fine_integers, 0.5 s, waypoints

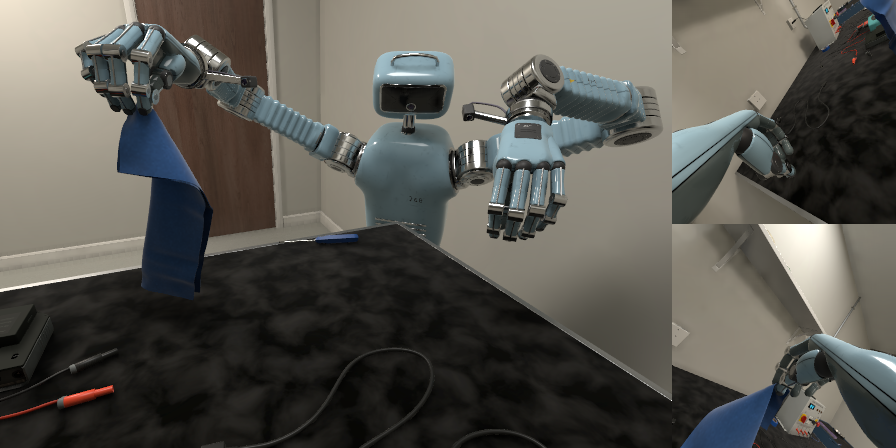R 788 -200 296, 59 17 -79, 76 23 61, 0, tips 16 81 124, 25 92 127, 7 93 127, -11 90 122, -28 93 106. L 590 229 132, 0 0 -100, -100 1 0, 20, tips 16 -71 126, 25 -107 127, 6 -108 127, -12 -108 122, -28 -111 106. Camera 1134 182 334, -86 -33 -38, -36 93 1
78786,-20041,29595,15864,21238,7248,0,1620,8118,12428,2503,9196,12702,687,9323,12715,-1109,9048,12219,-2780,9313,10587,59023,22868,13236,-22117,22249,-32,2006,1601,-7069,12628,2508,-10698,12708,635,-10751,12704,-1158,-10759,12237,-2773,-11066,10623

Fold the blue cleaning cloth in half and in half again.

78416,-19514,29653,19081,17522,6000,0,1750,9264,12021,2306,8446,12414,639,8891,12537,-1110,9117,12225,-2768,9375,10580,59003,22925,13262,-22145,22225,-19,1993,1599,-7026,12581,2509,-10693,12714,634,-10765,12677,-1156,-10776,12241,-2705,-11090,10590
